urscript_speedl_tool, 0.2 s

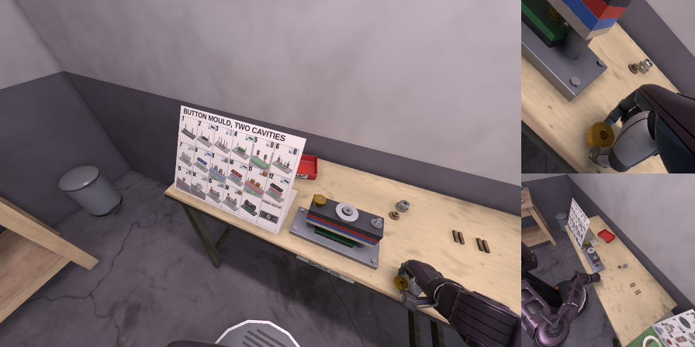R 357 540 136, 0 100 0, 34 0 94, 16, tips 13 19 104, 13 58 105, 5 38 52, -9 36 47, -18 35 43. Base. Camera 559, 0 72 69, 100 0 0

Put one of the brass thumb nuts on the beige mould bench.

speedl(in_tool([0.002, 0.003, 0.011, 0.00, 0.00, 0.00]), a=5)
rq_move(252)
set_thumb([0.000, 0.000, 0.000])
set_index([0.000, 0.000, 0.000])
set_middle([0.000, 0.000, 0.000])
set_ring([0.000, 0.000, 0.000])
set_little([0.000, 0.000, 0.000])
set_base([0.000, 0.000, 0.00])
